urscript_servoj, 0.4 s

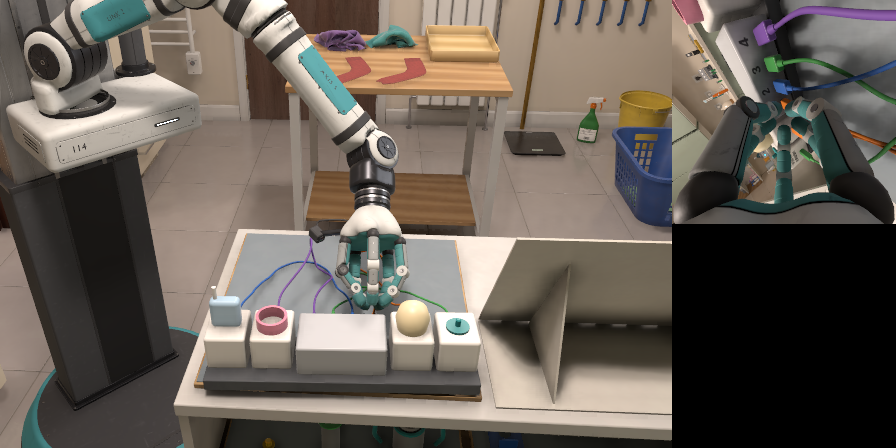R joints -28 56 82 -75 52 19, 748 150 932, 58 -55 -60, 52 82 -25, 19, tips 0 -18 147, 16 -6 147, 10 14 147, -10 14 146, -17 -6 147. Torso joints 732. Base. Camera 1299 -414 1560, -64 56 -53, 67 75 0
servoj([-0.4872, 0.9821, 1.4371, -1.3056, 0.9024, 0.3332])
rq_move(224)
set_thumb([0.000, -0.018, 0.147])
set_index([0.016, -0.006, 0.147])
set_middle([0.010, 0.014, 0.147])
set_ring([-0.010, 0.014, 0.146])
set_little([-0.017, -0.006, 0.147])
set_torso([0.732])
set_base([0.000, 0.000, 0.0000])

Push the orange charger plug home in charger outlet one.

servoj([-0.4855, 0.9928, 1.4312, -1.3135, 0.8981, 0.3410])
rq_move(223)
set_middle([0.009, 0.014, 0.147])
set_ring([-0.011, 0.015, 0.146])
set_little([-0.018, -0.006, 0.147])
set_base([0.000, 0.000, -0.0002])
